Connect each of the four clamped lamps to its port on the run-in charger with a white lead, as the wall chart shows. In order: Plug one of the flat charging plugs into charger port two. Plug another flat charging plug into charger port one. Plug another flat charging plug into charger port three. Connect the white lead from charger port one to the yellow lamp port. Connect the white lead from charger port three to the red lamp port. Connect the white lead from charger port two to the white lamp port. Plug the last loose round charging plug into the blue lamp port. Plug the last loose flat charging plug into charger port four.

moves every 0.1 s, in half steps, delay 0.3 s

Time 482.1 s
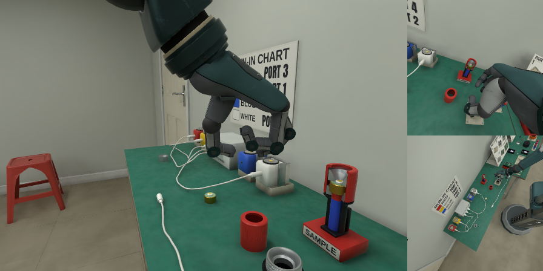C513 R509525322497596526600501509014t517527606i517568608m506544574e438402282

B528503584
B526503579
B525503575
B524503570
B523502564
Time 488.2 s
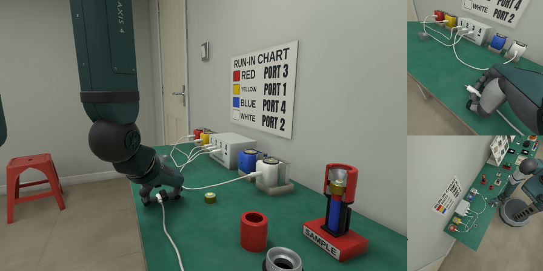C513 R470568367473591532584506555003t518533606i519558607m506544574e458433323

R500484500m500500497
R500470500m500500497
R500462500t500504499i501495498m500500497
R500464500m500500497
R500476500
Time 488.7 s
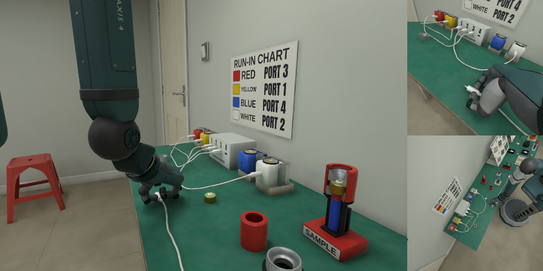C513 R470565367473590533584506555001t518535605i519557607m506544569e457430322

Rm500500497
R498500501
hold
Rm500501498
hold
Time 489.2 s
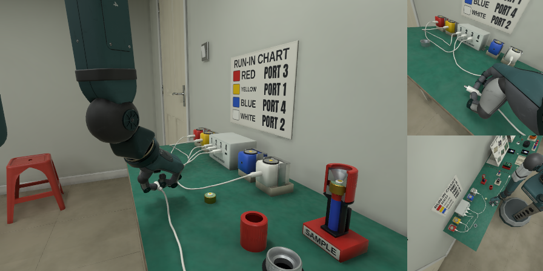C513 R470560367473590532584506555001t517535606i519557608m506544564e456425319

R499488509501502502500
R497466529501504506500
R494444551502506510500
R490426568502508514500
R489416576503512516500
R487412582503512518500
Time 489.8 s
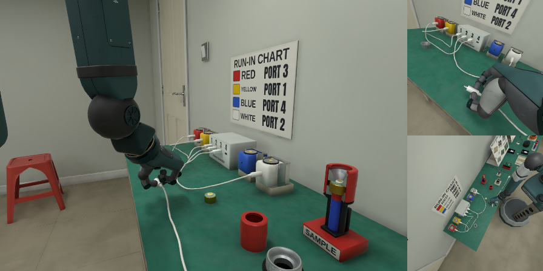C513 R469556371470590533584508553001t517535606i519557608m506545562e453421317

R486416583502514519500t501505498i500494497
R486418584502516521500t501506497i501493496
R484422585502518521500t501508497i501492496
R483428586503520523500t502509496i502491495
R479430588501522523500t502510496i502490494
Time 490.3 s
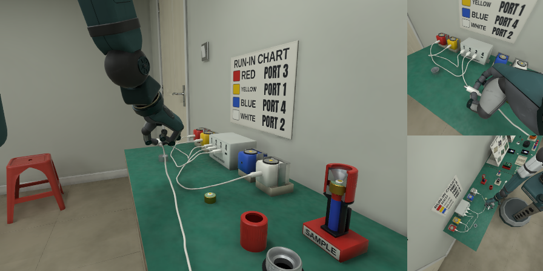C513 R466535391461583539588520544001t517535606i519556607m506545562e446411312

R478432590501522523500
R480434589501522523500t502511495i502489493
R483434588501524523500
R490442572501528523500
R499456548501530523500
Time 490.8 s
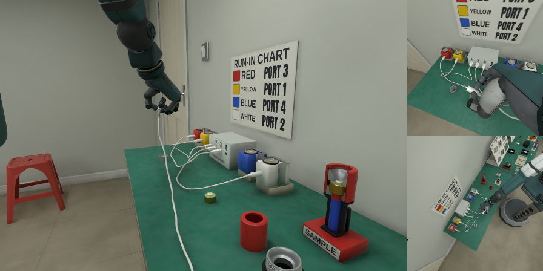C513 R462516414453574549588537528000t518535606i519556607m506545562e441412314

R512478517501532522500
R523498488501534522500
R534516463500536520500t501509496i501490494
R542530447499536518500t501505498i501493496
R548538440499536518500t501504499i501494497
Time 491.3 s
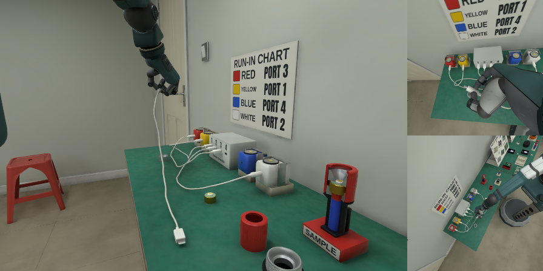C513 R462505427454564561583555505000t518535606i519556608m506545562e441414316

R550540439501538517500
R550542439501538517500
R550546439500536515500
R549554442500536515500
R550562444500538515500
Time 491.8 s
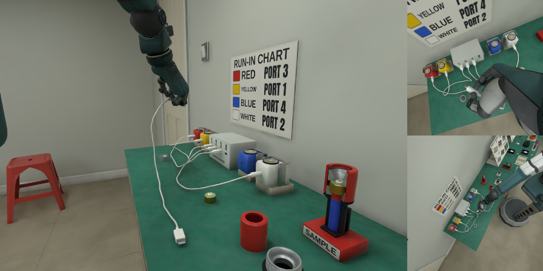C513 R473513414467557575571568480001t518534607i519556608m506545562e445411312

R549574448500538515500
R548584451500536515500
R549592453500536515500
R548594455502538514500
R552588464501534513500
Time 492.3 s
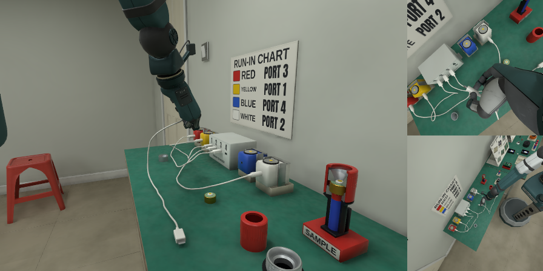C513 R485529400486553584551576460001t518534607i519556608m506545562e452416314

R555576481502528510500
R557558495501522506500
R553540506502514504500t501506497i502493496
R541522509t501507497
R519510505500502500500t501509496i502491495
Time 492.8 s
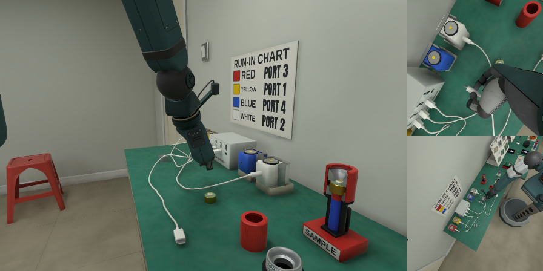C513 R499551393505551586529581450001t518534607i519556608m506545562e461429319

Rt501505498i500494496
hold
hold
hold
hold
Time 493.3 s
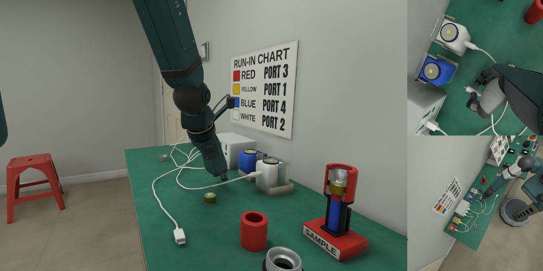C513 R505555394508551585526582448001t518534606i519556608m506545562e464434320

hold
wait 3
R522502506496496500500
R542506512493494499500
R548508514493496499500
R538506512496498500500
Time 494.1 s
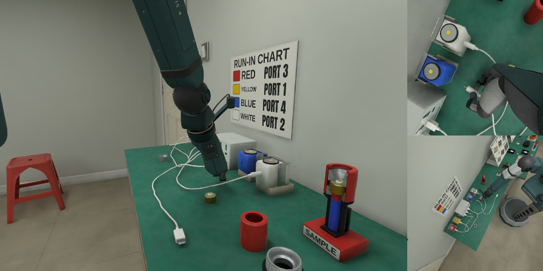C513 R506555394507552585526581448001t518534606i519556608m506545562e464434320

R527500508
R520498507
R518500505
R515500504500502500500
hold
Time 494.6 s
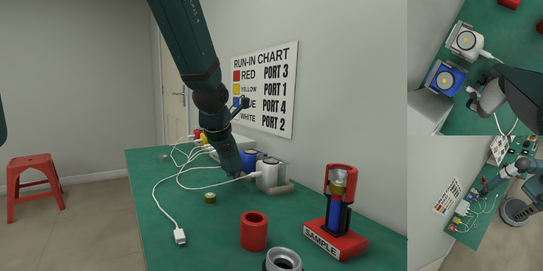C513 R515556397506556583528579445001t518534606i519556608m506545562e468440320

Rt501506498
Rt501507497i502492495
Rt501509497i502491495
Rt502510496i502490494
Rt502511495i502489493
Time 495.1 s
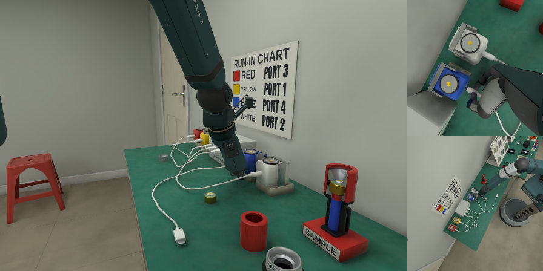C513 R517557397507556583527579445001t517534606i519556608m506545562e469441320

R503498503t503514493i503486490m500500501
R509498505500502500500t504520488i505481485
R514496507499504503500t504521487i505480484
R519494509t504522487
R520494511i505479484
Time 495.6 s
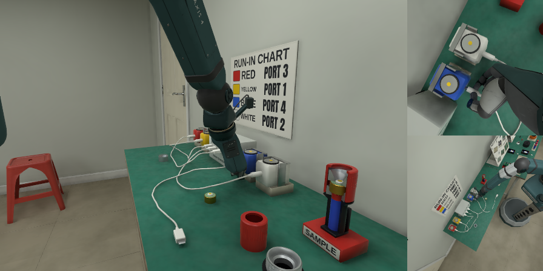C513 R517557397507556583527579445000t517535606i519556608m506545563e469441320

R515496509500502500500
Rt505521486i505480485
R508496503
R502498499
R499498498
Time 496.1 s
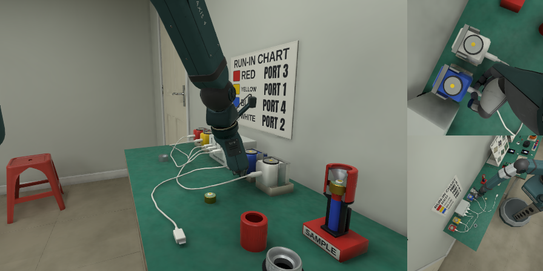C513 R519556398508557582525578443000t516536606i519556608m506545563e469442321

R497500497500498500500
R497500497
hold
R501500497
R504500498
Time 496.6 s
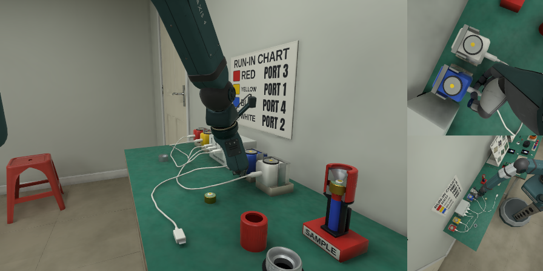C513 R519556398507557582525578444000t517536606i518556608m506545563e469441320

hold
hold
Rt502516491i503485490
Rt501505498i501495498
Rt500499500i500501500
Rt500496501i499503500
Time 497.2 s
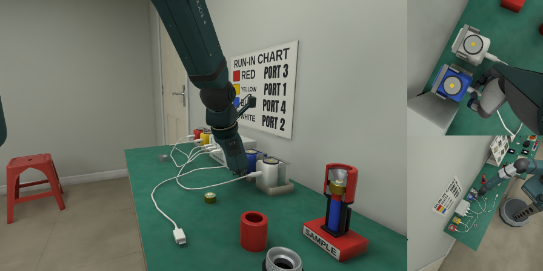C513 R519556398507557582526578443000t517536606i518556608m506545563e469442320

Rt500495501i499507500
Rt500491499i498512499m500499505
Rt501493499i499509499m500500506
Rt501497499i500504499m500500506
R499498498t501500500m500500506
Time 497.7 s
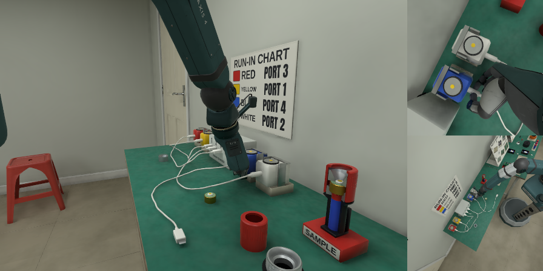C513 R519556398507557582525578443008t516531607i518562608m506545563e469442320

R498494490i500499500m500499505
R497488482500502500500
R492478475
R482466473
R467452473500498500500
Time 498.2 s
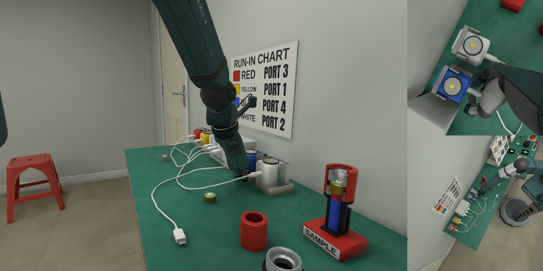C513 R519556397507557582525578443015t517526606i517568607m506544573e469440320

R456442478500496500500
R457444481500494500500
R466458486
R480478493
hold
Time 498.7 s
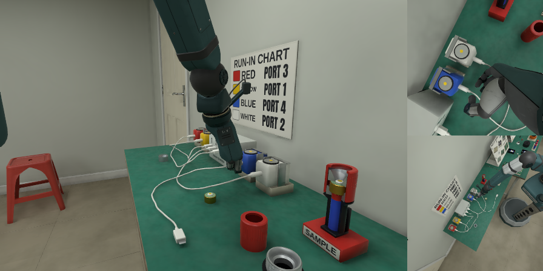C513 R511545391507556582526579444015t517526606i517568607m506543574e464425315

hold
hold
Ri500500501
Rt500497505i499505507
Rt500487515i497517516
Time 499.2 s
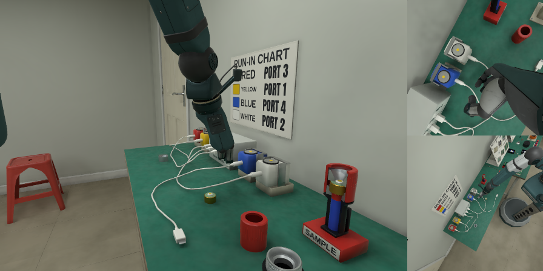C513 R508541389506556582527579444015t517526606i517568608m506543574e462422313

Rt499473517i498530515
Rt501468510i500527507
Rt499476502
Rt498488499i501508498
hold
hold
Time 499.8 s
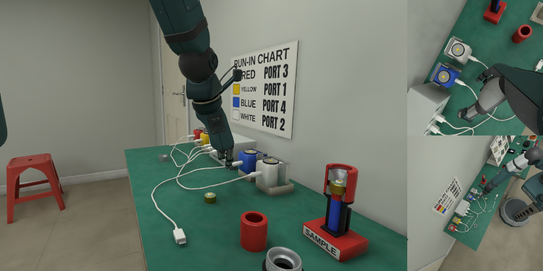C513 R508541389506557582527579444065t518492624i515601625m506543574e462423313

Ri500501500
R500494496499496498500t500514501i500483502
R499484487499488494500t500516501i500481502
R497474477498478490500t500513501i500485501
R493466468498472486500t500511500i500488500
R490464463497468482500t500513500i500488500
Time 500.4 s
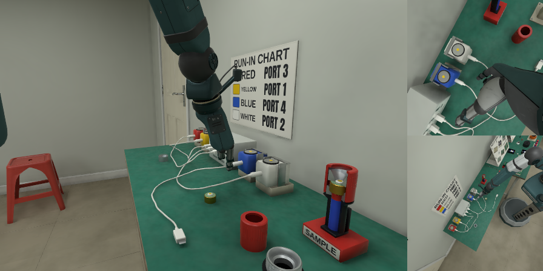C513 R508540389504557582528578445058t515496624i515595625m506543574e462421312

R490464461497464482500t500512500i500489500
R491466460494464481500t500510500i500489500
R491470458494466481500t500509500i500495500
R490478456494466481500t500504500
R487484455494466481500t500506498i500490498m500500499
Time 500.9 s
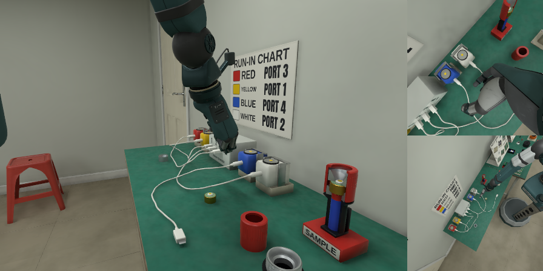C513 R505532380491559580553571453029t515516625i515575626m506543574e460411305

R486490454493468479500t500502500i500497500m500500501
R486496452493468479500t501509498i501491498m500500499
R483498451493468479500t500500501i500503501m500500501
R486498452493468479500t499499501
R486498452492468477500
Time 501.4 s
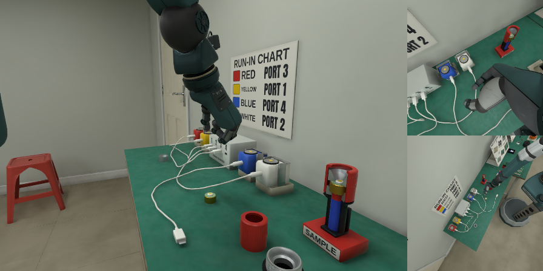C513 R502527368479567572576557469016t515524624i516566625m506543574e458405297

R486498454490468478500
R484498453490468478500
R484496453490470478500
R483496451490470478500
R483496451489470479500
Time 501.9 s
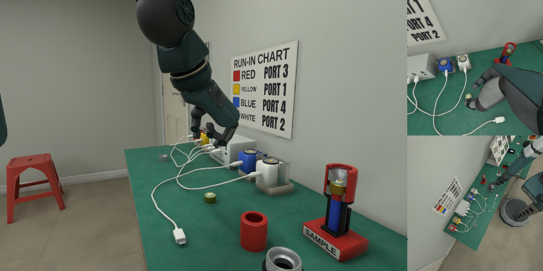C513 R498527356474576559592539490017t515524625i516569626m506543574e456400291

R484498453488470477500
R482500453488470477500
R482508453488470477500
R483524455488470477500
R484546457488472477500
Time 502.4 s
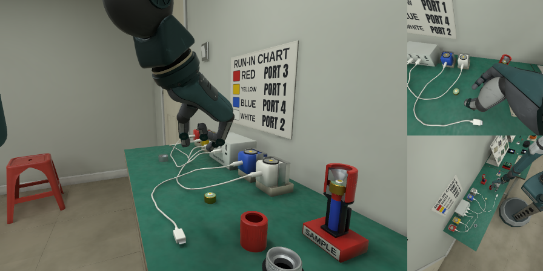C513 R493527342476586545597520513017t515524625i516569626m506543574e454396286

R487576460489476481500
R489590464491482484500
R487582471493486488500
R489558479
R495528489498496496500
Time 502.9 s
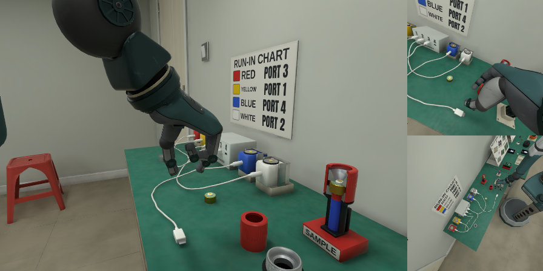C513 R489539331485594530594504535017t515524625i516569626m506543574e463404293

hold
hold
R499500498
hold
hold
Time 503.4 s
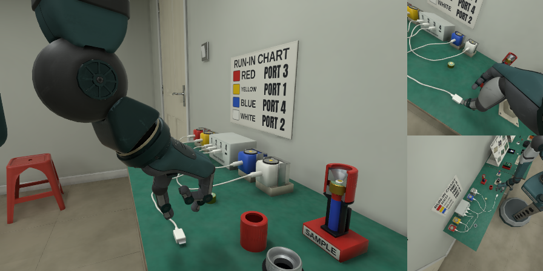C513 R488549327488596526592500540017t515524625i516569626m506543574e468411297

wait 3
R495516513500496500500
R490534526500494500500
R487546532500492500500
R489546529500492500500
R493538518
R495532509
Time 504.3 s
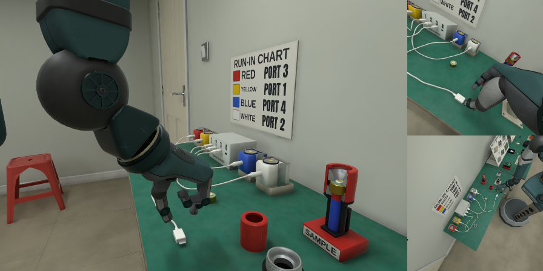C513 R487553330487596526590501543017t515524625i516569626m506543574e470417303

R498528501
R500526500
R500516500
hold
hold
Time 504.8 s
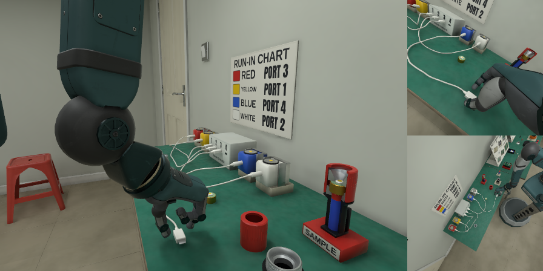C513 R485563334486596526589501546017t515524625i516569626m506543574e473426308

Rt501500500
Rt501507500i500494500
hold
Ri500494500
Rt500508499i500494499
Rt500508499i500494500
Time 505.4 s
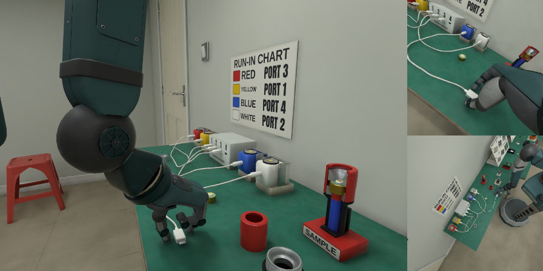C513 R485563334486596526589501546014t515526625i516566626m506543574e473426309

Rt500508499i500494500
Rt500503499i500498500
R502504499t501518494i503485494m500500498
Rt503533486i506472485m500500497
Rt505543478i508464477m500500497
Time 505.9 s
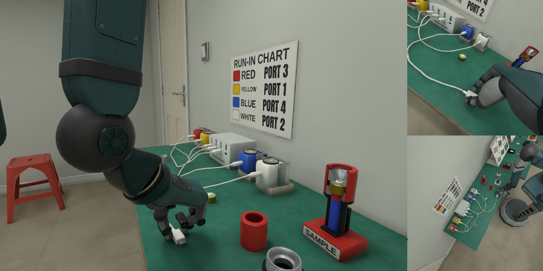C513 R485563334486596526589501546007t515530625i516559626m506543574e473426309

Rt505541479m500500497
Rt505542479i508464478m500500497
Rm500500497
Rm500500497
R500500500
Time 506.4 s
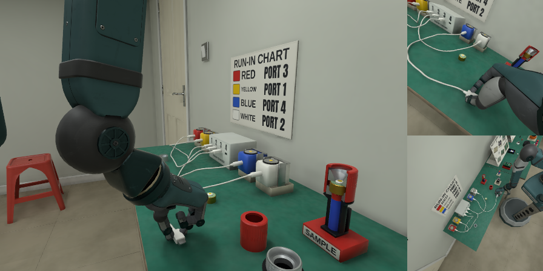C513 R485563334486596526589501546004t516532624i516557625m506544571e473426309

Rm500500497
Rt504539481i507466480m500500497
R502498499t503532486i506472485m500500497
R502496499t502525490i504478490m500500497
R502484499t502521493i503483493
R500470500m500501498
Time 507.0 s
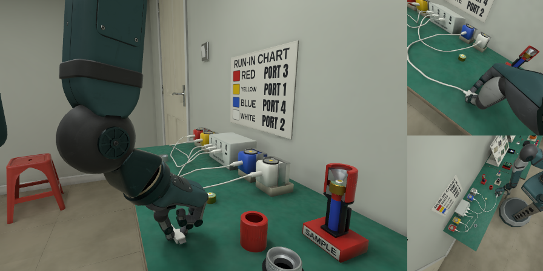C513 R485563334486596526589501546004t515532625i516557625m506544565e473426309

R500460500t502520493i503481492
R500462500
R500476500
hold
hold
